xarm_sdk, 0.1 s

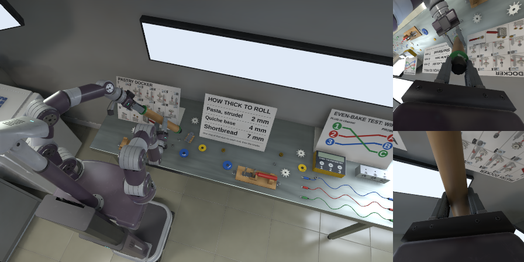R 478 -130 247, 97 15 21, -3 88 -47, 44. L 428 -50 403, 25 -43 -87, 58 78 -22, 33. Base. Camera -223 -564 1474, 48 16 -86, 28 -96 -2
right.set_servo_cartesian([477.8, -129.6, 246.7, -65.3, 59.2, -59.8])
right.set_gripper_position(394)
left.set_servo_cartesian([428.2, -49.8, 402.6, -165.7, 26.2, 149.7])
left.set_gripper_position(303)
base.move(0.0, 0.0, 0.0)

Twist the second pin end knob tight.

right.set_servo_cartesian([477.7, -129.0, 247.8, -64.6, 58.9, -59.0])
right.set_gripper_position(301)
left.set_servo_cartesian([428.0, -50.5, 402.9, -182.3, 29.4, 114.5])
left.set_gripper_position(0)
